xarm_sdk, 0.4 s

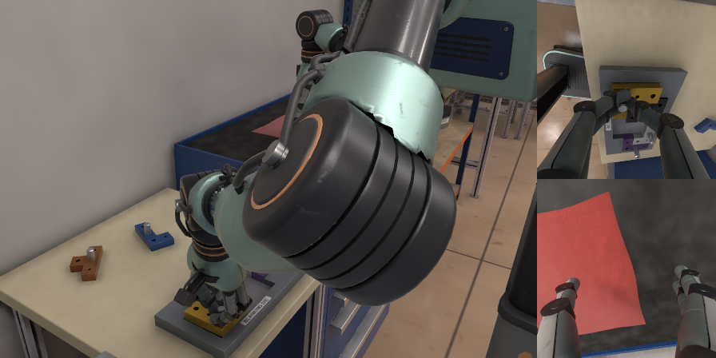R 545 -236 1033, 0 0 -100, 0 100 0, 126, tips 0 -75 146, 12 74 147, -12 74 147. L 269 345 919, 18 -16 -97, 97 20 15, 0, tips 0 7 145, 12 -2 145, -12 -13 147. Base. Camera -161 718 1416, 60 -68 -43, -74 -67 2
right.set_servo_cartesian([544.6, -236.5, 1033.4, -179.9, -0.1, 180.0])
right.set_gripper_position(850)
right.move_thumb(0.0, -74.9, 145.6)
right.move_index(11.5, 73.7, 146.7)
right.move_middle(-11.5, 73.7, 146.7)
left.set_servo_cartesian([269.2, 345.4, 918.8, 171.2, 11.3, 99.9])
left.set_gripper_position(0)
left.move_thumb(0.0, 6.8, 144.9)
left.move_index(11.5, -2.4, 145.0)
left.move_middle(-11.5, -12.7, 146.8)
base.move(0.0, 0.0, 0.0)

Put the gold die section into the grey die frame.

right.set_servo_cartesian([544.8, -236.7, 1033.4, -179.8, -0.1, 180.0])
right.move_index(11.5, 73.6, 146.8)
right.move_middle(-11.5, 73.6, 146.8)
left.set_servo_cartesian([269.2, 345.2, 908.7, 171.1, 11.3, 99.9])
left.move_thumb(0.0, -7.5, 137.1)
left.move_index(11.5, -2.4, 145.3)
left.move_middle(-11.5, 7.1, 136.9)
base.move(0.0, -0.1, 0.0)
